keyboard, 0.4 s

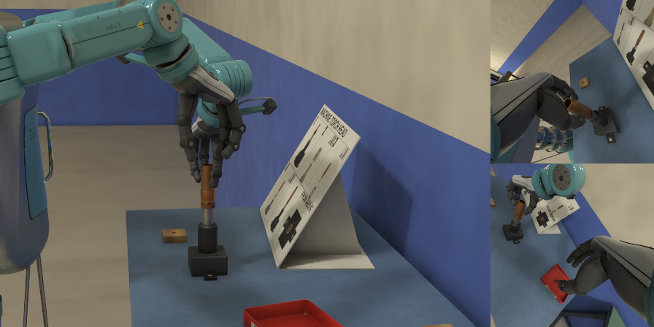R -52 249 1215, 1 100 0, 81 0 59, 40, tips 15 19 124, 24 74 125, 6 74 125. L -65 359 1501, 0 100 1, 49 0 -87, 34, tips 15 -22 124, 24 -71 125, 6 -71 125. Base. Camera 545, 0 22 98, 100 -2 0

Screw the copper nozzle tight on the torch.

R> x1 L> f1 w1 e10 x27 thumb 1 -8 -3 index 0 2 -1 middle 0 5 -2
